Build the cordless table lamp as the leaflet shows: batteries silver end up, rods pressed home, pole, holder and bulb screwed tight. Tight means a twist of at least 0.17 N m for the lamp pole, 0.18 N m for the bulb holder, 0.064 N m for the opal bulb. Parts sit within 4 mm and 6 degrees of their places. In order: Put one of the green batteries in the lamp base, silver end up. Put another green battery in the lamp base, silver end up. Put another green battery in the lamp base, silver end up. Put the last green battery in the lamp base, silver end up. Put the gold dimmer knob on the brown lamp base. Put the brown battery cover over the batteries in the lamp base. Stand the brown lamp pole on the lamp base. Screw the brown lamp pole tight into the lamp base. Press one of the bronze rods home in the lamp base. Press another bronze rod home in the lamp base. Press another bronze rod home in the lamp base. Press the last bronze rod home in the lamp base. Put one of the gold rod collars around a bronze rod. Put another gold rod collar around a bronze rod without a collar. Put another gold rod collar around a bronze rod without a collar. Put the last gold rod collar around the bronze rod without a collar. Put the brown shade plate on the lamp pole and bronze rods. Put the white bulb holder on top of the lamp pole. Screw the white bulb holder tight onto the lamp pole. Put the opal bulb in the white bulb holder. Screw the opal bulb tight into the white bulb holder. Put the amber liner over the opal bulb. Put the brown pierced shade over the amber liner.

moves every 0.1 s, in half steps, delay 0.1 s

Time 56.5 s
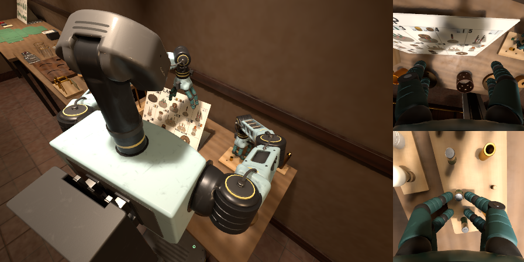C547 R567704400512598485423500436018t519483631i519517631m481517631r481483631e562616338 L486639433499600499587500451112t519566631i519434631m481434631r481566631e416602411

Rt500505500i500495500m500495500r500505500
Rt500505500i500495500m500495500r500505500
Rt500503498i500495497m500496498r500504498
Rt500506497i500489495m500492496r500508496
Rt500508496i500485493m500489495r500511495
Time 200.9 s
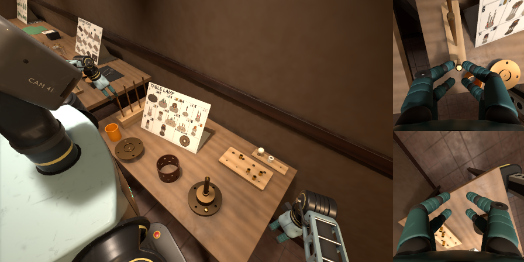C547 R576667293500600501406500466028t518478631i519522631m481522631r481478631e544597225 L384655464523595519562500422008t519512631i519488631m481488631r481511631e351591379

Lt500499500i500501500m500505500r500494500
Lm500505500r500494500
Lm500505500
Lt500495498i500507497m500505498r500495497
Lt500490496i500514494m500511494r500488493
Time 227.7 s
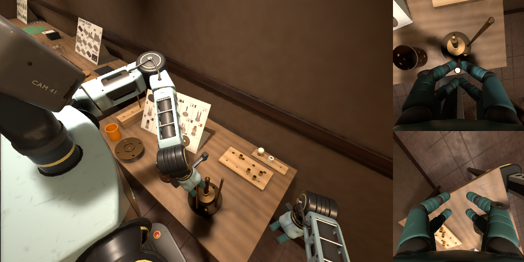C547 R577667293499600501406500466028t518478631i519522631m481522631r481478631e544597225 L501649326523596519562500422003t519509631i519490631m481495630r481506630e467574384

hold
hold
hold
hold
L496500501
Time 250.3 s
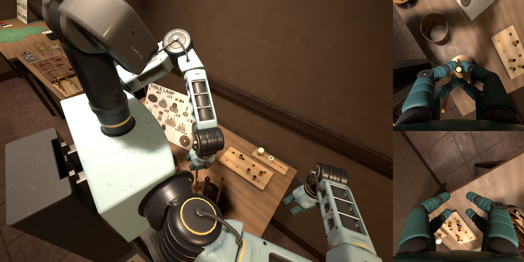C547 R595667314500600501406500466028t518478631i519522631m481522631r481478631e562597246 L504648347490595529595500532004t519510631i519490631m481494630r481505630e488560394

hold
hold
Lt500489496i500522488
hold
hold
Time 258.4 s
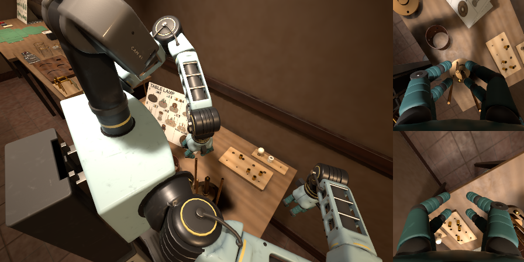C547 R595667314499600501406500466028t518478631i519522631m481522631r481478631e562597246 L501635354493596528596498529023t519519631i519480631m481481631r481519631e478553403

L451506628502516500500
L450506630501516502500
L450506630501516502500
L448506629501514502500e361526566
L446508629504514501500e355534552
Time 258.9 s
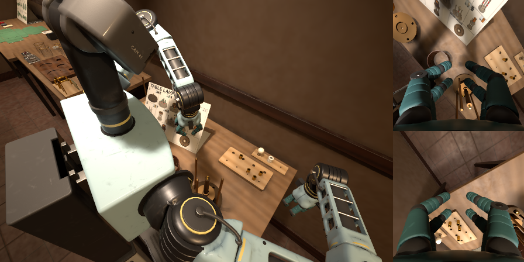C547 R595667314499600501406500466028t518478631i519522631m481522631r481478631e562597246 L493635382496596528598499518023t519519631i519480631m481481631r481519631e455556424

L446508629504516501500e350544538
L447508627502516500500
L448506629502516500500e350582513
L446506631501516502500e355600500
L440506629503516503500
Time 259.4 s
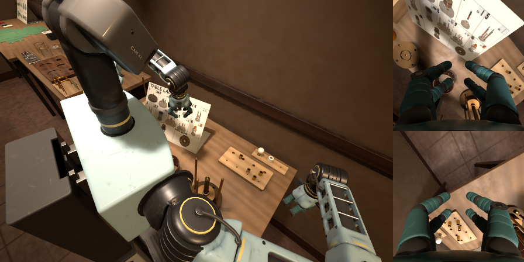C547 R595667314500600501406500466028t518478631i519522631m481522631r481478631e562597246 L483637410500596528600499506023t519519631i519480631m481481631r481519631e422567433

L432508627503514503500
L426506619504514501500
L422506612504514501500
L415506606504516501500
L409508605503516503500
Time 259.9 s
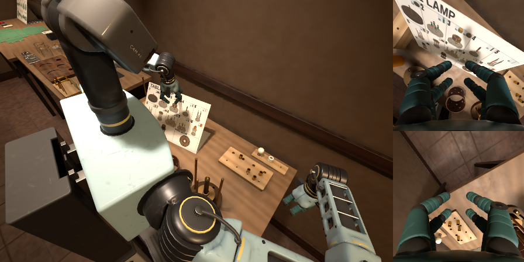C547 R595667314500600501406500466028t518478631i519522631m481522631r481478631e562597246 L469638439503596528600499494023t519519631i519480631m481481631r481519631e390590423

L406510602503516503500e436560436
L406510602503514503500e450550444
L406508600502514500500e463540451
L406508600502514500500e475528462
L404506599502516500500e481520470
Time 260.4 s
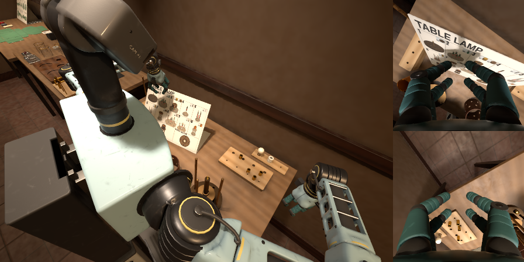C547 R595667314500600501406500466028t518478631i519522631m481522631r481478631e562597246 L450640462506596528598499482023t519519631i519480631m481481631r481519631e379600412

L403508597503516503500e488514481
L402508599503516503500e494506490
L404510601501514502500e500500500
L404510601502514500500
L407508596502514500500
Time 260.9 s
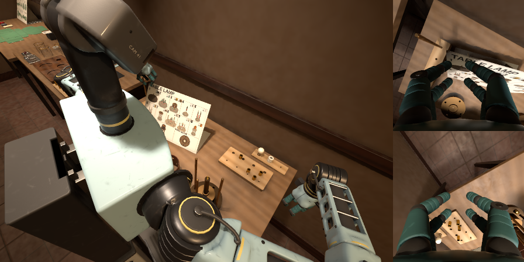C547 R595667314500600501406500466028t518478631i519522631m481522631r481478631e562597246 L431642484509596527596500471023t519519631i519480631m481481631r481519631e378601410

L421504581504512501500
L439502563503508503500
L460500537503506503500
L477498519
hold
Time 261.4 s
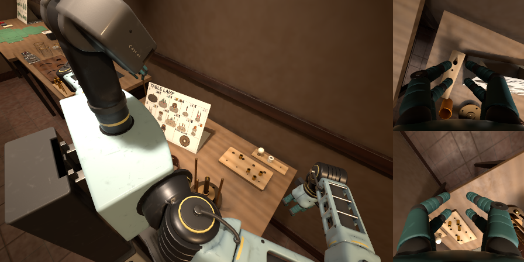C547 R595667315500600501406500466028t518478631i519522631m481522631r481478631e562597246 L418643499511596527593500463023t519519631i519480631m481481631r481519631e380598413

hold
hold
hold
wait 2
L501498496e502506500
hold
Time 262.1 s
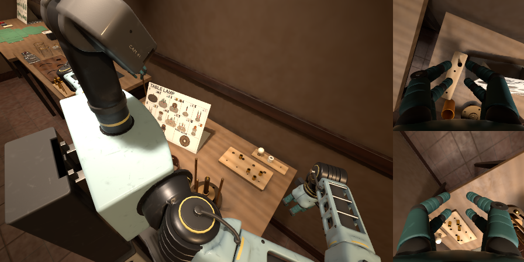C547 R595667315500600501406500466028t518478631i519522631m481522631r481478631e562597246 L417643499510596528593501463023t519519631i519480631m481481631r481519631e380598413

hold
hold
hold
L502510492
L502524490
L501540490
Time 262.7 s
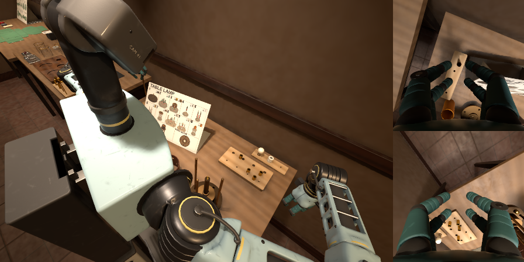C547 R595667315500600501406500466028t518478631i519522631m481522631r481478631e562597246 L417644499510596528593501463023t519519631i519480631m481481631r481519631e380599413

L500550494
L499550498
L500542498e502506500
L499528498e502506500
L499516496e500508498
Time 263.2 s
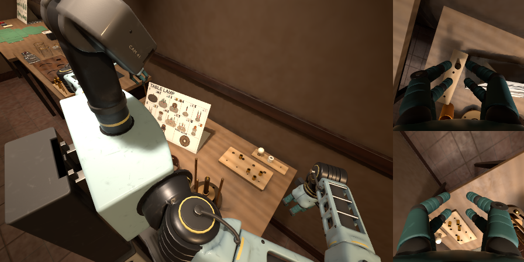C547 R595667315500600501406500466028t518478631i519522631m481522631r481478631e562597246 L417654498510596527593501463023t519519631i519480631m481481631r481519631e380600412

hold
hold
hold
L500496498t500496500i500504500m500503500r500497500
L498496500t500496499i500506499m500505499r500495499
L498496500t500497500i500503500m500503500r500497500
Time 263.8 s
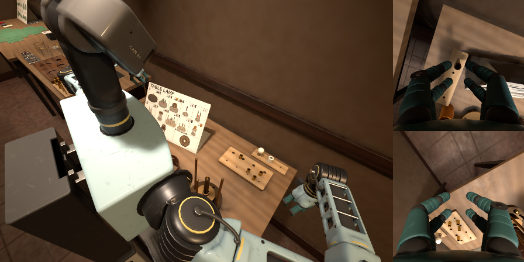C547 R595667315500600501406500466028t518478631i519522631m481522631r481478631e562597246 L417655498510596528593501463019t519517631i519482631m481482631r481518631e380600412

Lt500496498i500506498m500505498r500494498
Lt500501500i500499500m500499500r500501500
Lt500501501i500499501m500499501r500501501
Li500498501
hold
Lt500495500i500505500m500504500r500496500
Lt500494500r500495500
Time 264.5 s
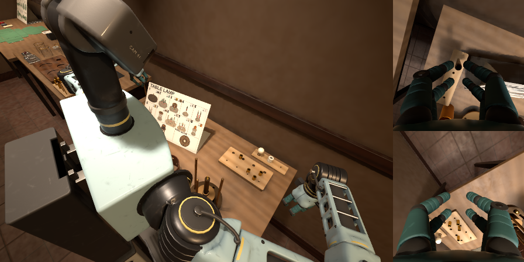C547 R595667315500600501406500466028t518478631i519522631m481522631r481478631e562597246 L417655499510596528593501463015t519516631i519485631m481484631r481515631e380600412

Lt500494500i500505500m500505500r500495500
Lt500494500i500505500m500504500r500495500
Lt500500499i500500499m500504500r500495500
Li500500499m500504500r500495500
Lm500504500r500495500
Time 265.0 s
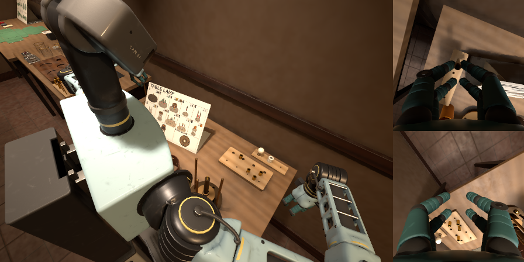C547 R595667314500600501406500466028t518478631i519522631m481522631r481478631e562597246 L417655499510596528593501463008t519511632i519487632m481491631r481508631e380600412

Lm500504500r500497500
Lt500495499i500507498m500506498r500494497
Lt500490496i500514494m500512493r500487493
Lt500487494i500520491m500518490r500481489
hold
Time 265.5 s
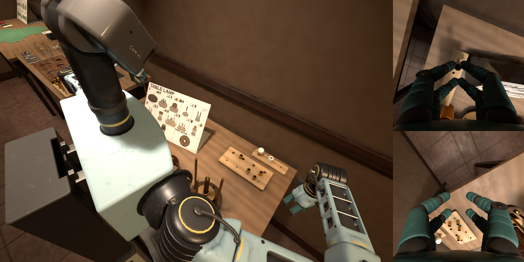C547 R595667315500600501406500466028t518478631i519522631m481522631r481478631e562597246 L417655499510596528593501463005t519510631i519489631m481494631r481505631e380600412

hold
L500494498
L500492498
L500484498
L499476496
L499460496
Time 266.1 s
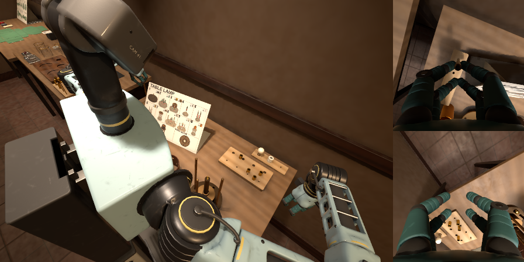C547 R595667315500600500406500466028t518478631i519522631m481522631r481478631e562597246 L417654499510596528593501463004t519509630i519489631m481494630r481504630e380600412

L499444496
L499422496
L499406496e506494508
L499392498
L499380498
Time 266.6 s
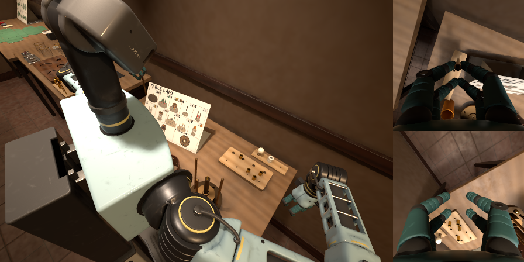C547 R595667315500600500406500466028t518478631i519522631m481522631r481478631e562597246 L417639499510595528593501463004t519509630i519489631m481494630r481504630e380598413

L501372494
L503368488
L504372478500502500500e519474523
L505380466e518484519
L509394451500504500500
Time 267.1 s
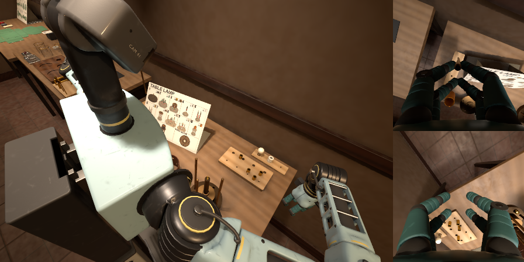C547 R595667315500600500406500466028t518478631i519522631m481522631r481478631e562597246 L417616497511595528593500463004t519509630i519489631m481494630r481504630e383594417

L513408435500506500500
L517426416500508500500
L523442401498510501500e482496483
L529460388498512501500e469492469
L535474381498512501500e462486461
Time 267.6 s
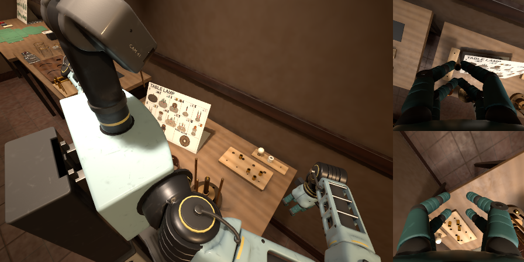C547 R595667315500600500406500466028t518478631i519522631m481522631r481478631e562597246 L420597484512595528591500459004t519509630i519489631m481494630r481504630e383593417

L544484377498514500500e466488462
L553490375498514500500e473490468
L560494377496516499500e478486474
L566496379496516499500e481480479
L573496383496516499500e488466489
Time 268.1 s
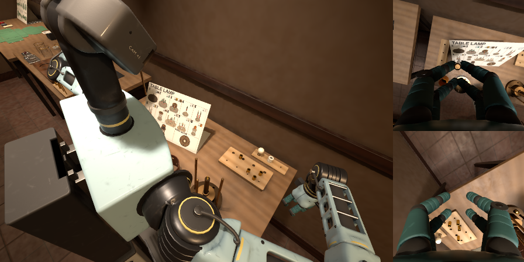C547 R595667314500600501406500466028t518478631i519522631m481522631r481478631e562597246 L431593456514595527586502449004t519509630i519489631m481494630r481504630e375590408

Re500498500 L579496386496516499500e497460497
L584496389496518499500e508454510
L589496393496518499500e522454528
L593498394496518499500e544462553
L598498393497516497500e576480581
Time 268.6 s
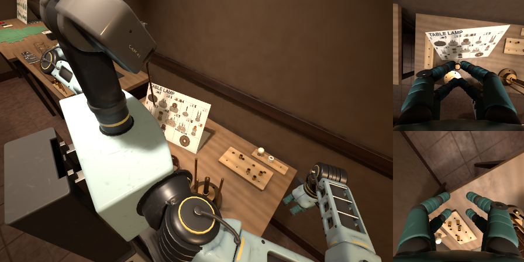C547 R595667314500600501406500466028t518478631i519522631m481522631r481478631e562597247 L448592432517595525580502439004t519509630i519489631m481494630r481504630e378581412

L598500393497516497500
L595500394497516497500
L595502396496518499500e661496595
L595500394498518500500e663474573
L593498394498516500500e650448545
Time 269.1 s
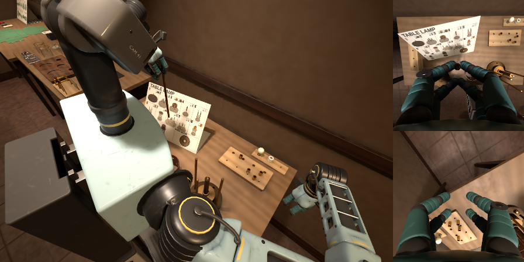C547 R595667315500600500406500466028t518478631i519522631m481522631r481478631e562597246 L469593410520596522572501430004t519509630i519489631m481494630r481504630e408579432

L591498393500516498500t500489495i500520490e640430519
L589498393499516498500e627418497
L589500395499516498500e617412480
L591500395498516500500e619420471
L594502398499516498500
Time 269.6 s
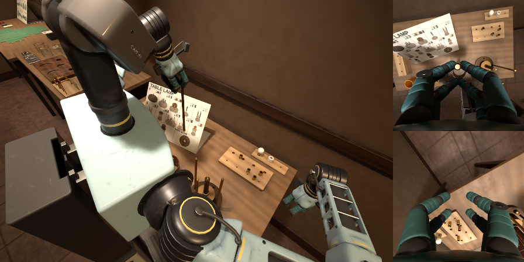C547 R595667314500600501406500466028t518478631i519522631m481522631r481478631e562597246 L487593390522595520564501423004t519509630i519489631m481494630r481504630e431566433

L594504398499516498500
L592506400499516498500
L585514402499514498500
L579524409499514498500
L568542418499512498500
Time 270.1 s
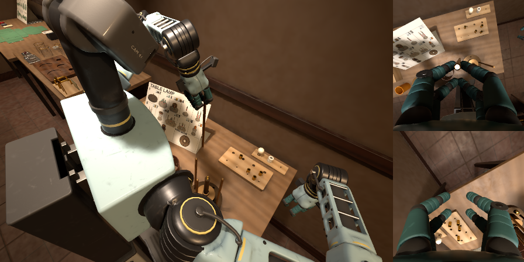C547 R595667314500600501406500466028t518478631i519522631m481522631r481478631e562597246 L509594366523596517554502416004t519509630i519489631m481494630r481504630e462555419

L559560431499512496500
L545582444499510496500e556520467
L534598457
L522610471499504498500
L514618479
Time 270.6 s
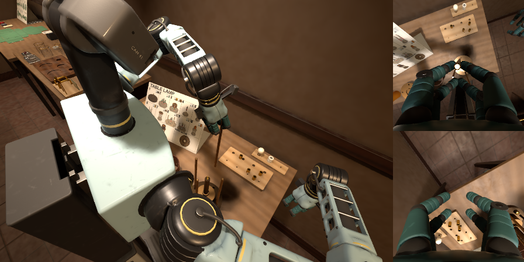C547 R595667314500600501406500466028t518478631i519522631m481522631r481478631e562597246 L521610353525595516549502413004t519509630i519489631m481494630r481504630e475559411

L507618487
L500616492
L497606495
L494594499
L494576500
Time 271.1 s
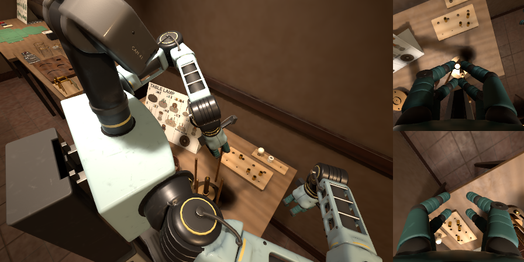C547 R595667314500600501406500466028t518478631i519522631m481522631r481478631e562597246 L522635350525596515548501412004t519509630i519489631m481494630r481504630e481569410

L494560500
L496542501
L498528501
L498516501
hold
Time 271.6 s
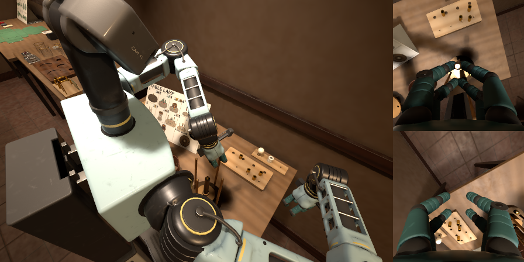C547 R595667314500600501406500466028t518478631i519522631m481522631r481478631e562597246 L522645350526595515548501412004t519509630i519489631m481494630r481504630e482573410

hold
hold
hold
hold
L495500503
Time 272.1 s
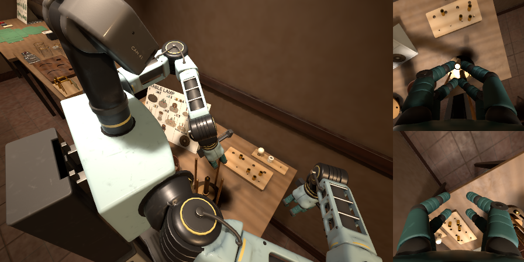C547 R595667314500600501406500466028t518478631i519522631m481522631r481478631e562597246 L522647350526595515548501412004t519509630i519489631m481494630r481504630e483574410

hold
hold
L496498501
hold
hold
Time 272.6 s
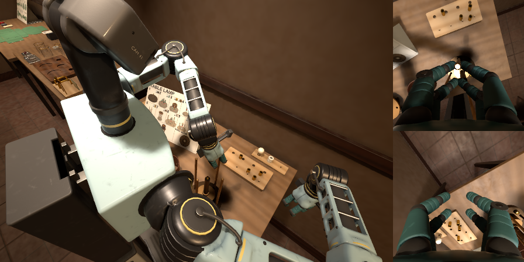C547 R595667314500600501406500466028t518478631i519522631m481522631r481478631e562597246 L522647351526595515548501412004t519509630i519489631m481494630r481504630e482574410

hold
hold
hold
hold
hold
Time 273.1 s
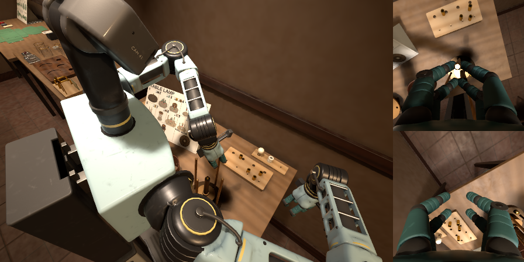C547 R595667314499600501406500466028t518478631i519522631m481522631r481478631e562597246 L522647351526595515548501412004t519509630i519489631m481494630r481504630e482574410

hold
hold
hold
hold
Lt499490496
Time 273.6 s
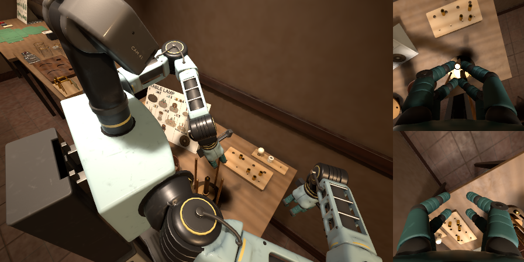C547 R595667314500600501406500466028t518478631i519522631m481522631r481478631e562597246 L522647351526595515548501412004t519509630i519489631m481494630r481504630e482574410

hold
hold
hold
hold
hold
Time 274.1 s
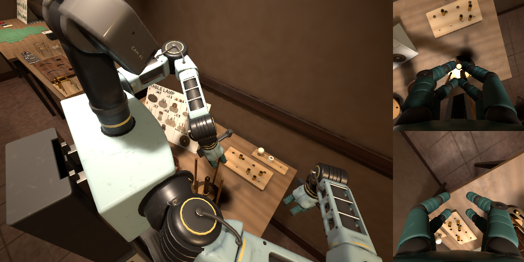C547 R595667314500600501406500466028t518478631i519522631m481522631r481478631e562597246 L522647351526595515548501412004t518510631i519489631m481494630r481504630e482574410

hold
hold
hold
hold
hold
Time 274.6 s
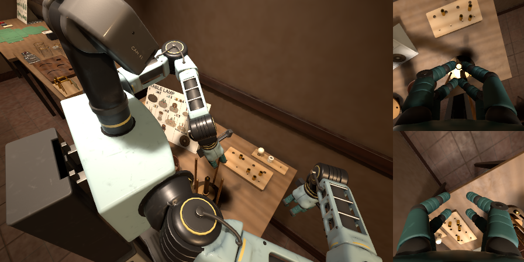C547 R595667314500600501406500466028t518478631i519522631m481522631r481478631e562597246 L522647351526595515548501412004t518510631i519489631m481494630r481504630e482574410

hold
hold
hold
hold
hold
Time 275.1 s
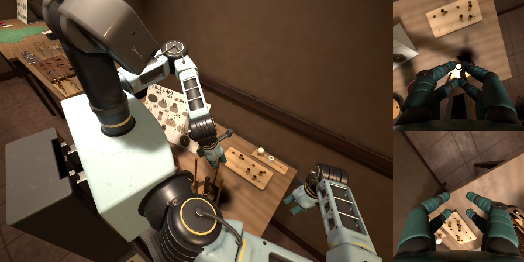C547 R595667314500600501406500466028t518478631i519522631m481522631r481478631e562597246 L522647351526595515548501412004t518510631i519489631m481494630r481504630e482574410

L496500501
L498504500
L500508498
L500510498t501489495i499519490
L500510498i499519490
